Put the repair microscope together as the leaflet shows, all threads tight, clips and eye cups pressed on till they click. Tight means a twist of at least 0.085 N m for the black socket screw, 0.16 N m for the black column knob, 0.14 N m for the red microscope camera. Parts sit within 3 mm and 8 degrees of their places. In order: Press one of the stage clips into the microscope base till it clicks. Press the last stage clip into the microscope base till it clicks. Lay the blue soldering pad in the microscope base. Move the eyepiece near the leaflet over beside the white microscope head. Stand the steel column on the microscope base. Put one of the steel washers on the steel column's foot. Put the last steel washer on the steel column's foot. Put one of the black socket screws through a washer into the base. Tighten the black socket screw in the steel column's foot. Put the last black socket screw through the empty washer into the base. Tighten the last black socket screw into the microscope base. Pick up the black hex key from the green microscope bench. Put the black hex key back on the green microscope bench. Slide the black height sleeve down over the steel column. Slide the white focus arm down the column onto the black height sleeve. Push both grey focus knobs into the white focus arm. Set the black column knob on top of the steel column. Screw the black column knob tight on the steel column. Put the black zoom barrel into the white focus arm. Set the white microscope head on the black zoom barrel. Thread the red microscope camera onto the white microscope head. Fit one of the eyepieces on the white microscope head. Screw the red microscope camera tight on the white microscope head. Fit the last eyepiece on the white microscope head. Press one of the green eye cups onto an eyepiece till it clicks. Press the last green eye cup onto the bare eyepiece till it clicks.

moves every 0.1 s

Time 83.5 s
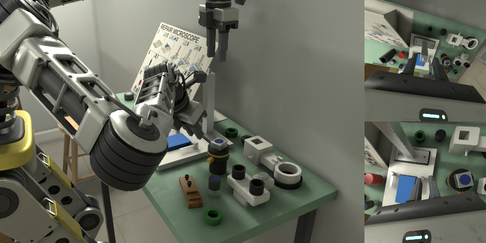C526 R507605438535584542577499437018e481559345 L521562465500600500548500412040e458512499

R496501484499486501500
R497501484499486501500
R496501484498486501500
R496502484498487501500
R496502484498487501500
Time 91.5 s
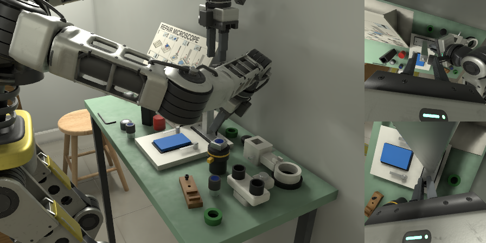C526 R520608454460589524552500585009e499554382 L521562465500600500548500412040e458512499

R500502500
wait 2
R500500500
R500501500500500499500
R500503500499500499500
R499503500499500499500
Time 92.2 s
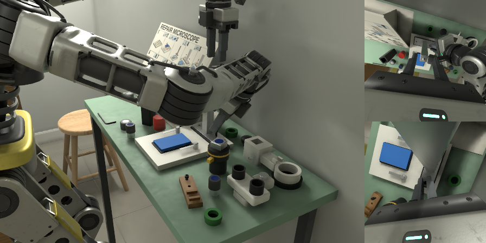C526 R520609454461589524552500585009e499554383 L521562465500600500548500412040e458512499

R499502500
R500502500500500499500
hold
hold
hold
R500500499
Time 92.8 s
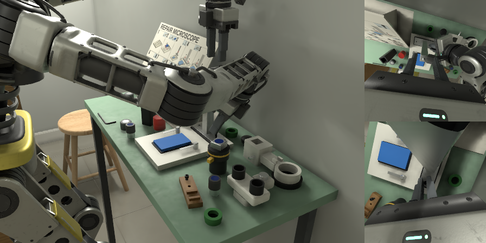C526 R520610454462589523552500585009e499555382 L521562465500600500548500412040e458512499

hold
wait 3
R500501500
R500502500
R500502500
hold
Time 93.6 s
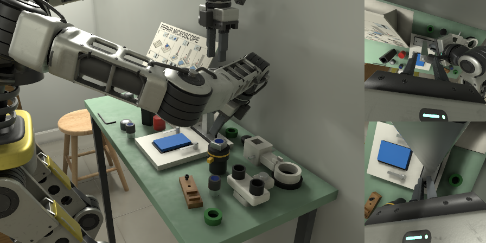C526 R520610454462589523552500585009e499555382 L521562465500600500548500412040e458512499

R500501500
hold
hold
R500501500
R500503500
R500504500
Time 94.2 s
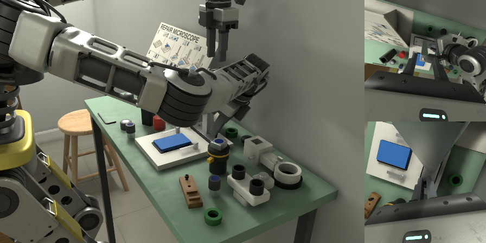C526 R520611454462589523552500585009e499555382 L521562465500600500548500412040e458512499

R500503500
R500503500
hold
R499501500
R499500500
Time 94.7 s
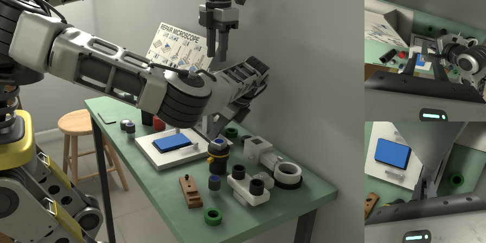C526 R520613454462589523552500585009e499556383 L521562465500600500548500412040e458512499

hold
hold
R499500500500503500500
R499500500500507500500
R500500501500511501500
R500500501500515501500
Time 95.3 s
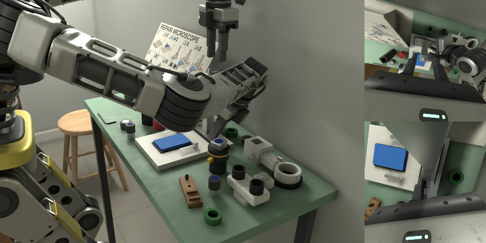C526 R520613454465589528563500578009e498556380 L521562465500600500548500412040e458512499

R500500501500516500500
R500500501500516500500
R500500501500516500500
R500500501500516501500
R500500501500516501500
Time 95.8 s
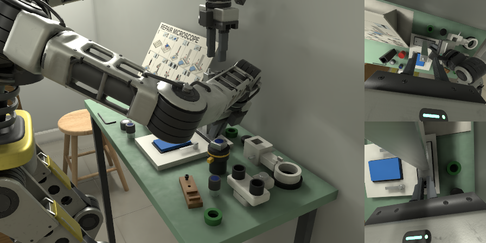C526 R521613454475589537583500555009e496558373 L521562465500600500548500412040e458512499

R500500501500516500500
R501500501500516500500
R501500501500516501500
R501500501500516500500e498498490
R501500500500516500500
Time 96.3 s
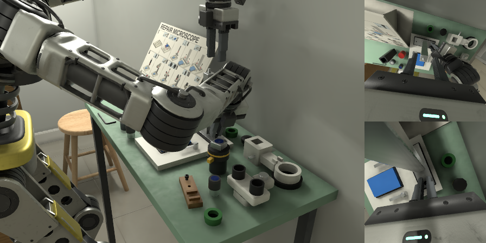C526 R521613454488590543596500527009e495558368 L521562465500600500548500412040e458512499

R501500500500515500500
R501500500500515500500
R501500500500516501500
R501500500500516501500
R501500500500516500500
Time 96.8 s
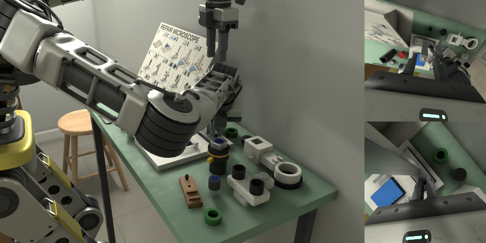C526 R522613454501590544600500498009e493559364 L521562465500600500548500412040e458512499

R501500500500516500500
R501500500500516500500
R501500500500516500500
R501500500501516501500
R501500500501516500500
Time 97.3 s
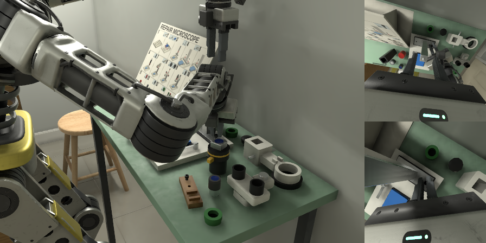C526 R522613454514589543595501467009e492560363 L521562465500600500548500412040e458512499

R501500500500516500500
R501500500500516501500
R501500500500516501500
R501500500500516500500
R501500500500515500500e501502504
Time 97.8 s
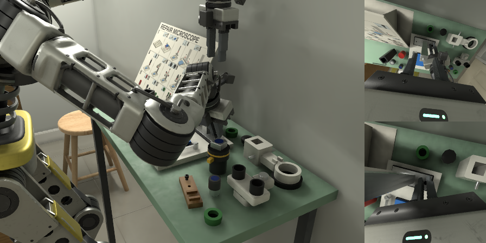C526 R523613454526590536580500440009e491563364 L521562465500600500548500412040e458512499

R501500500500515500500
R501500500500513500500
R501500500501509500500
R500500500501504500500
R500500500500501500500
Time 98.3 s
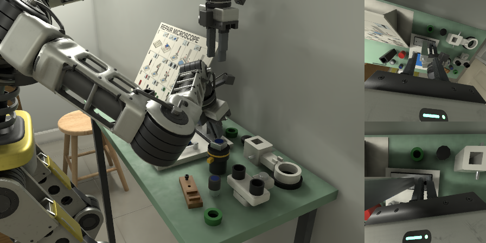C526 R523613454532589531569501428009e491564366 L521562465500600500548500412040e458512499

hold
hold
R500500500500500500515
R500500500500500500505
hold
hold
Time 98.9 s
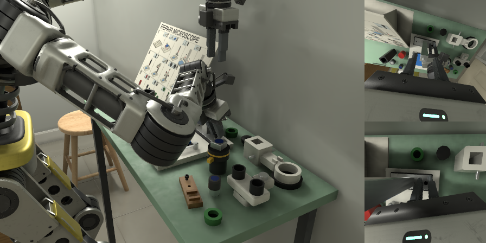C526 R523613454532589531569501428014e491564366 L521562465500600500548500412040e458512499

hold
hold
R500501500500497500500
R500501500500493500500
R500500500500488500500
R499499501500485500500
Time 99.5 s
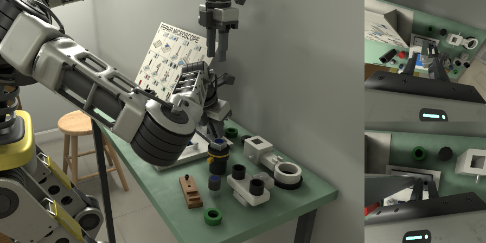C526 R523613454529589534576501435014e491563365 L521562465500600500548500412040e458512499

R499500501500484500500
R498500500500484500500
R499500500500483500500
R500500500500483500500
R499500501500484500500
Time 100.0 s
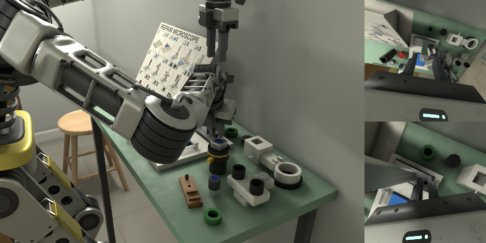C526 R522613454517590541592500462014e492560363 L521562465500600500548500412040e458512499

R499500501500484500500
R498500500500484500500
R499500500500484500500
R499500500500483500500
R499500501500484500500
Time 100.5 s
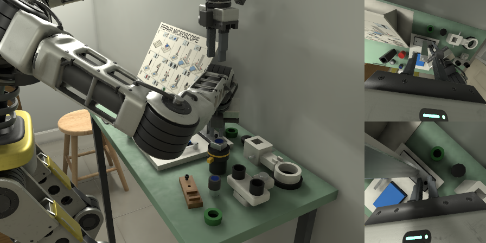C526 R522613454505589544599500488014e493559363 L521562465500600500548500412040e458512499

R499500500500487500500
R499499500500491500500
R500499500500495500500
hold
hold
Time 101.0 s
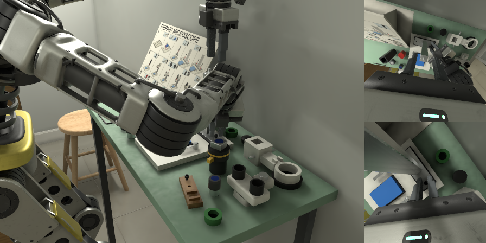C526 R522613455497589545600500507014e494558364 L521562465500600500548500412040e458512499

hold
R499501501
R499502502
R498503502
R498502501
R499501498
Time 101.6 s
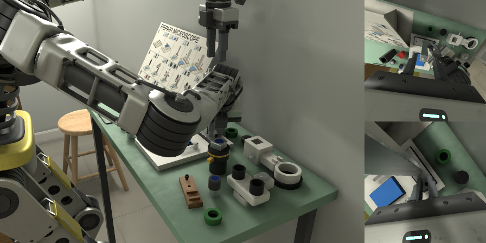C526 R521613455497589545600500506014e493559365 L521562465500600500548500412040e458512499

R499500495
R500500492
R500500491e499495493
R501500494
R502500498
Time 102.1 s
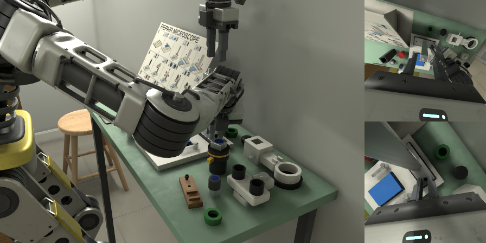C526 R521613452497589545600500506014e493558362 L521562465500600500548500412040e458512499

R503500500
R504499501
R503500504
R501500507
R501500508
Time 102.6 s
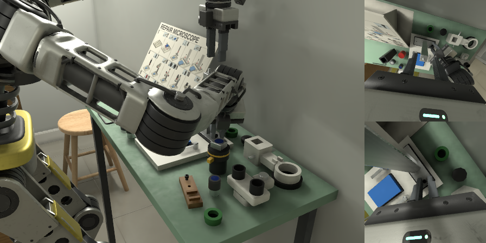C526 R522613454496590544600501507014e494558364 L521562465500600500548500412040e458512499

R500500507
R499500505
R498500503
hold
hold
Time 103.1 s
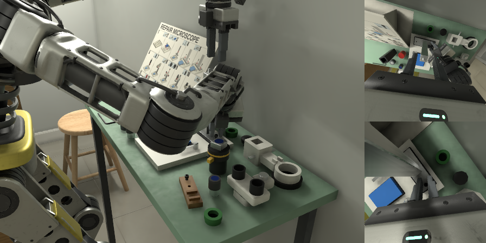C526 R522613455497590544600500506014e494558365 L521562465500600500548500412040e458512499

hold
R498500499
R496499499
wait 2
R498500499
R499500498
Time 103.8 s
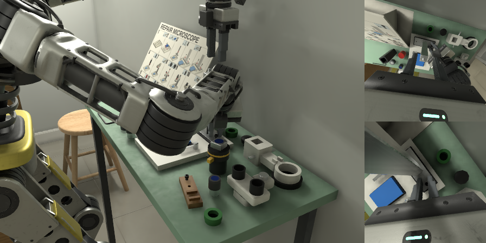C526 R521613455497589545600500506014e494558365 L521562465500600500548500412040e458512499

hold
R498500498
hold
hold
R499500498
R499500497
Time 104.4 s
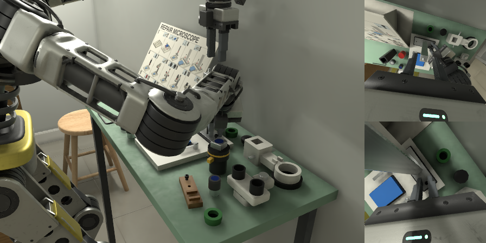C526 R521613454497589545600500506014e493558364 L521562465500600500548500412040e458512499

hold
R498500498
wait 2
R497501499
hold
R497501497
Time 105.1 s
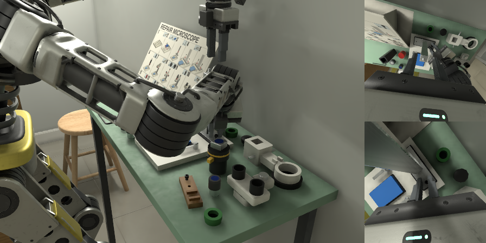C526 R521613454498589545600500506015e493558363 L521562465500600500548500412040e458512499

R497501496
hold
hold
hold
R497501497
hold
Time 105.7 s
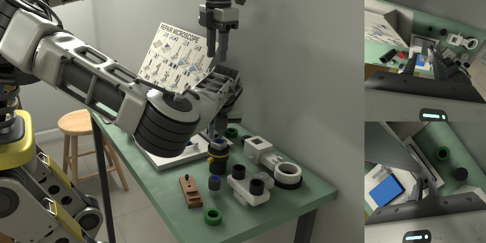C526 R521613453498589545600499506015e493558362 L521562465500600500548500412040e458512499

R496501497
hold
hold
hold
R496501497
R497501495
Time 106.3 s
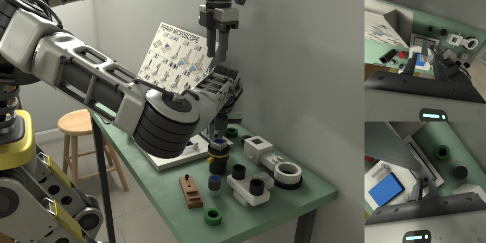C526 R521613452498589545600499506015e493558362 L521562465500600500548500412040e458512499

R502501496
R508501499
R508500504
R504500509
R503499512
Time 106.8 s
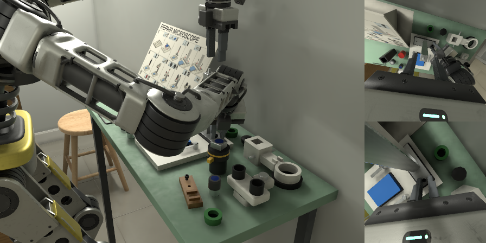C526 R522613453496590544600501507015e493558364 L521562465500600500548500412040e458512499

R502499513
R496500508
R491500502
R491500495
R496500490
